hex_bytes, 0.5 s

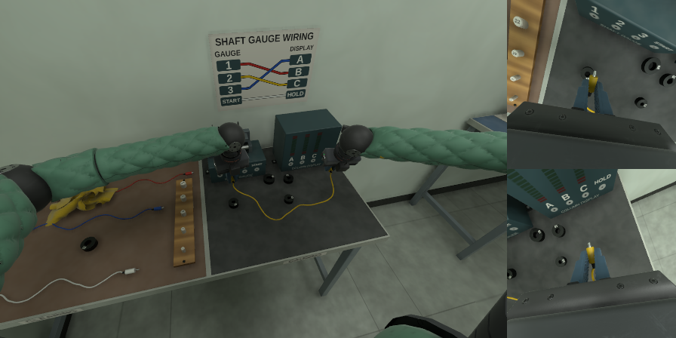R 281 567 584, -2 91 42, 100 0 6, 12. L -79 599 558, -5 99 12, 93 0 37, 12. Base. Camera 743, 0 70 71, 100 0 0

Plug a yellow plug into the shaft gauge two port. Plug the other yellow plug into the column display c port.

7DC7729608AC7EF689FF29B78DAAE17D78039A3FF8800800800
